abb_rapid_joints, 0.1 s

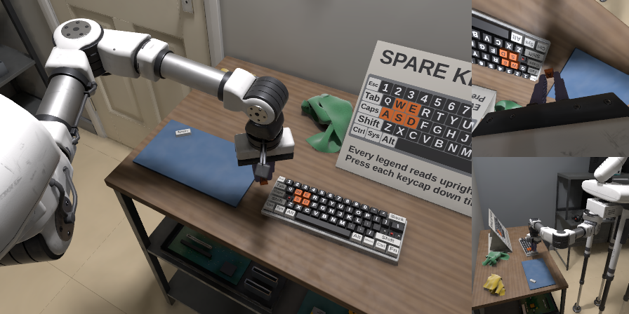R joints -33 96 94 122 90 86 56, 616 -180 897, 5 4 -100, -58 81 0, 15. Torso joints 642. Base. Camera 131 -406 1571, 56 34 -75, 46 -88 -5
MoveAbsJ [-33.4,95.7,93.6,121.9,90.1,86.3,55.7], vmax, fine, tool0;
g_MoveTo 15.1;
Set_torso [642.1];
Set_base [0.0,0.0,0.0];

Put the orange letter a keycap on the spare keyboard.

MoveAbsJ [-28.0,94.9,94.5,118.6,91.6,85.0,71.6], vmax, fine, tool0;
g_MoveTo 13.0;
